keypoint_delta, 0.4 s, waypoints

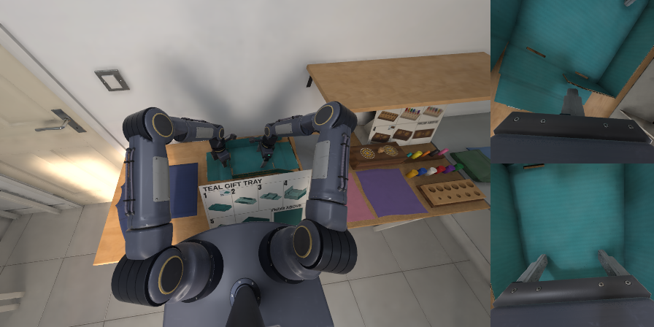R 86 792 532, -20 98 -3, -15 0 99, 100. L -110 757 465, 11 99 -13, 53 -17 -83, 0. Base. Head -8 58. Camera 809, 0 85 53, 100 0 0

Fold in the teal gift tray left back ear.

R500505500498501504499500495 L492492509502502512498501510 B500500500 E500500
